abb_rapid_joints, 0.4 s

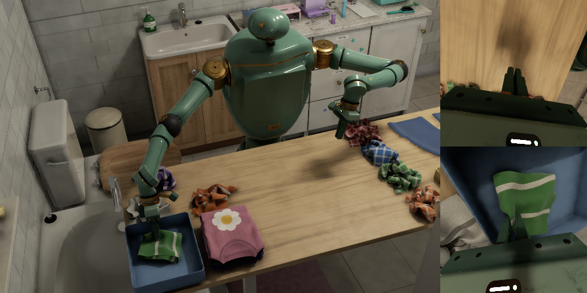R joints 76 52 -46 37 94 -83 -86, 628 -609 36, 37 -2 -93, 93 -5 37, 9. L joints 92 53 -73 125 122 -102 11, 445 164 139, 9 -26 -96, -100 0 -9, 4. Torso joints 237. Base. Camera 1736 -585 1243, -77 16 -62, 26 96 -7
T_ROB_R: MoveAbsJ [76.1,52.4,-46.2,37.4,93.9,-82.6,-85.8], vmax, fine, tool0;
T_ROB_R: g_MoveTo 9.2;
T_ROB_L: MoveAbsJ [92.3,53.3,-73.1,124.6,122.1,-102.2,11.4], vmax, fine, tool0;
T_ROB_L: g_MoveTo 3.7;
Set_torso [236.8];
Set_base [0.0,0.0,0.0];

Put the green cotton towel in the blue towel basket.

T_ROB_R: MoveAbsJ [76.3,52.5,-46.2,37.3,93.9,-82.9,-85.7], vmax, fine, tool0;
T_ROB_R: g_MoveTo 24.2;
T_ROB_L: g_MoveTo 6.8;
